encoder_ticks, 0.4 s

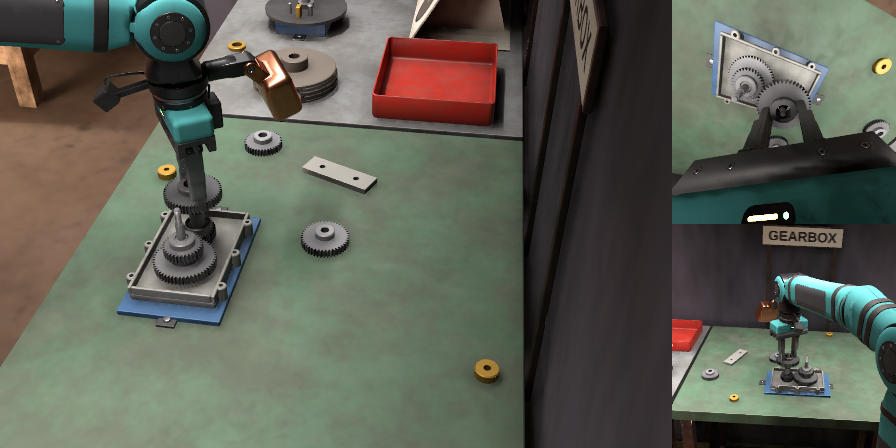R joints 13 -3 104 0 79 -9, 605 -127 951, 0 0 -100, 7 100 0, 35. Camera 379 -986 1563, 35 70 -62, 89 -46 -1
2196,2009,3235,2046,2947,1942,35

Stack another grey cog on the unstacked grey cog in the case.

2196,2010,3248,2047,2933,1942,0
